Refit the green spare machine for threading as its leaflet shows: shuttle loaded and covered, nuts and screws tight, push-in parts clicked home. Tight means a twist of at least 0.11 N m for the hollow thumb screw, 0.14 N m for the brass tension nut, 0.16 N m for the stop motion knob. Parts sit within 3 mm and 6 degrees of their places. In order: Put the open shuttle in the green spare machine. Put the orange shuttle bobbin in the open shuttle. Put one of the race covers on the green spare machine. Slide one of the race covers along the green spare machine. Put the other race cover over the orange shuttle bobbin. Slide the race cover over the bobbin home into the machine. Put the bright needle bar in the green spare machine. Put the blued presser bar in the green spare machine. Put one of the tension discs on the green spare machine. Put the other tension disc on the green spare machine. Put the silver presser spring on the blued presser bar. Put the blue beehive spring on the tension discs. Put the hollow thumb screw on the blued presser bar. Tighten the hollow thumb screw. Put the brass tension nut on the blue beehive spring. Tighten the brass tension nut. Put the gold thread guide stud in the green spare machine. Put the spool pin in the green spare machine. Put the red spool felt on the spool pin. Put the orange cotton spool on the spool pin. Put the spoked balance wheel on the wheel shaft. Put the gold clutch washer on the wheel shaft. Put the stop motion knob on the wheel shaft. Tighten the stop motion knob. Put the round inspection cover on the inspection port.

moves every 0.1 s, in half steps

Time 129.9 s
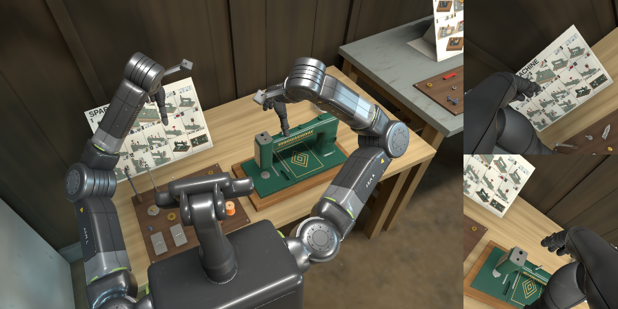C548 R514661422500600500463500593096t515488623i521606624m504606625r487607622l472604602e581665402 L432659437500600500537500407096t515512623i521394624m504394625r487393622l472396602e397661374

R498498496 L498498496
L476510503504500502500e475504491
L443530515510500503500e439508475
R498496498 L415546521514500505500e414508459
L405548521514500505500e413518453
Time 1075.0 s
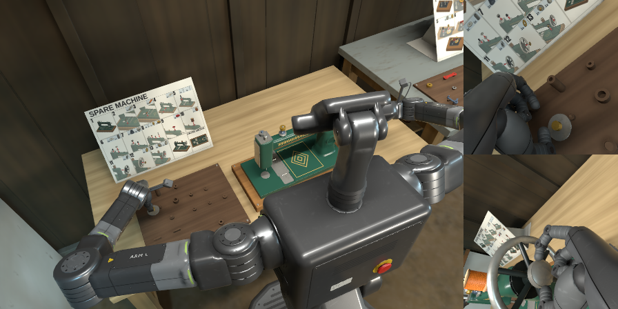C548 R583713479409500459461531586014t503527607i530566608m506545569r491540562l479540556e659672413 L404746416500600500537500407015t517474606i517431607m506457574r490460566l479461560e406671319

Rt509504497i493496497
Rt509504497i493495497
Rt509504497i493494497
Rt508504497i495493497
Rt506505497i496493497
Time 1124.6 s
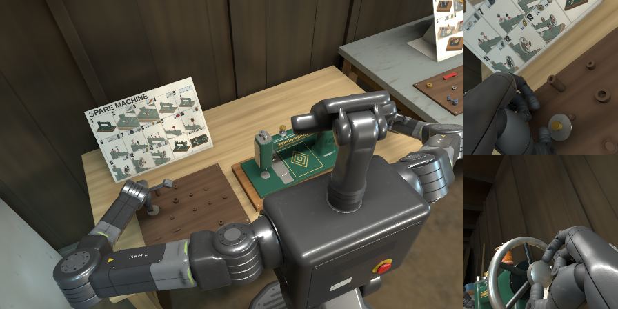C548 R583713479409500459475421556019t516523606i517570608m507544567r490540559l479541554e641695424 L403746416500600500537500407015t517474606i517431607m506457574r490460566l479461560e406671319

Rt501506498m500500497l500500498
Rm500501498l500500498
hold
Rm500501499r499501499l500501499
hold
hold
Rr500502499
hold
R500498500
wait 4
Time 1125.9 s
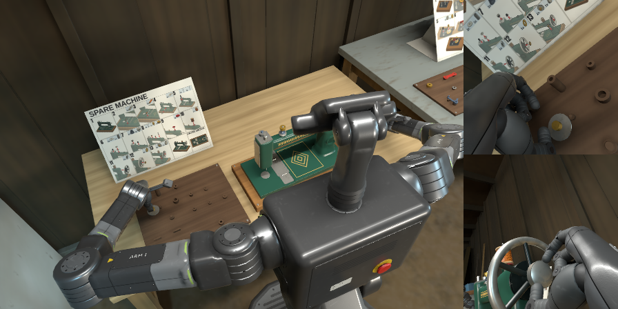C548 R583713479409500459475421556020t517523606i517570608m507545563r490543556l478542551e641695424 L403746416500600500537500407015t517474606i517431607m506457574r490460566l479461560e406671319

R500498500488500495500
R500498500465500484500
R500498498449500477500
R500498498443500475500
R498500500438500471500
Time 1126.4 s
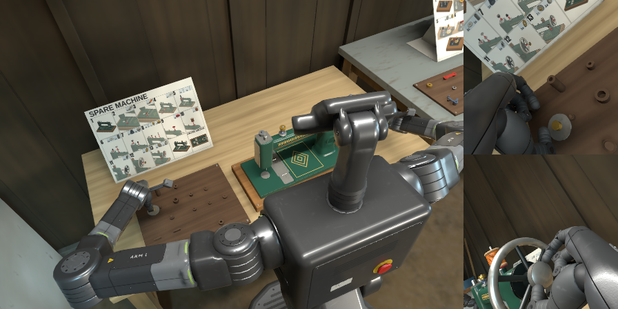C548 R583712480409499459464451579020t515523607i517570608m507545563r490543556l478542551e649689420 L404746416500600500537500407015t517474606i517431607m506457574r490460566l479461560e406671319

R498500500430500468500
R500498498428500466500
R502498498444500473500
R500496498471500486500
hold
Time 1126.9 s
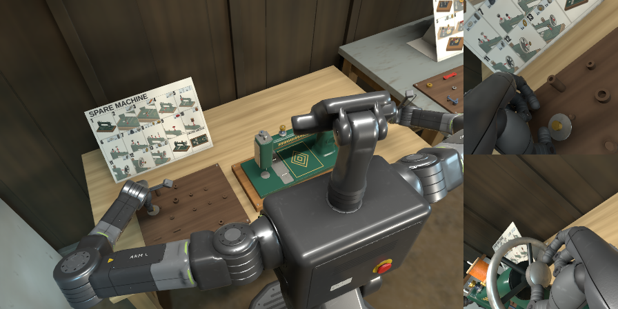C548 R583713480409500459459498591020t515523607i517570608m507545563r490543556l478542551e657678414 L403746416500600500537500407015t517474606i517431607m506457574r490460566l479461560e406671319

hold
R500498498500500500500i501492498
Rt501503499i500496499
Rt499500500i500500501
Rt500499500i500501500
Rt500498500i500502500
Rt500497500i500503500
R498498500t499496500i499504500
